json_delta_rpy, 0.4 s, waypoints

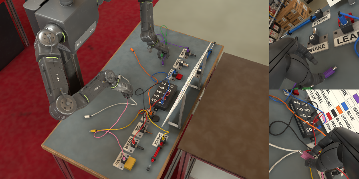R 388 -69 117, 2 -3 -100, 84 54 0, 2, tips 13 29 106, 14 49 107, 5 37 55, -8 35 50, -18 35 45. L 423 338 52, 0 1 -100, -89 -47 0, 13, tips 13 -22 105, 13 -57 105, 5 -37 62, -9 -34 55, -17 -33 50. Base. Camera 900 -897 1381, -31 55 -78, 89 46 -3

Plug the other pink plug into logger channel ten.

{"right": {"position": {"x": 31.0, "y": 33.2, "z": 15.5}, "rotation": {"roll": -12.6, "pitch": -7.8, "yaw": 13.3}, "grip": 0.00, "thumb": {"thumb_x": 0.9, "thumb_y": 10.7, "thumb_z": -3.0}, "index": {"index_x": 1.3, "index_y": -10.0, "index_z": -3.0}, "middle": {"middle_x": 0.0, "middle_y": 0.0, "middle_z": -0.1}, "ring": {"ring_x": -0.1, "ring_y": -0.8, "ring_z": 0.5}, "little": {"little_x": 0.3, "little_y": 0.0, "little_z": -0.1}}, "left": {"position": {"x": 0.1, "y": 0.2, "z": -0.1}, "thumb": {"thumb_x": -0.2, "thumb_y": 0.2, "thumb_z": -0.3}, "index": {"index_x": -0.7, "index_y": -0.4, "index_z": 0.0}, "middle": {"middle_x": -0.1, "middle_y": 0.0, "middle_z": -0.6}, "ring": {"ring_x": 0.0, "ring_y": -0.5, "ring_z": -0.3}, "little": {"little_x": -0.3, "little_y": -0.4, "little_z": -0.3}}, "base": {"forward": -0.1, "left": -0.1, "turn_left": 0.0}}
